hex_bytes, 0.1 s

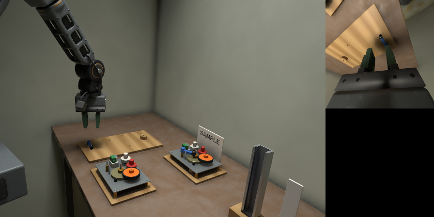R -230 314 787, 0 100 0, -99 0 -17, 29. Base. Camera 422, 2 30 95, 100 -6 0

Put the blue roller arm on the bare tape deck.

79A82780780281072FB01800800800
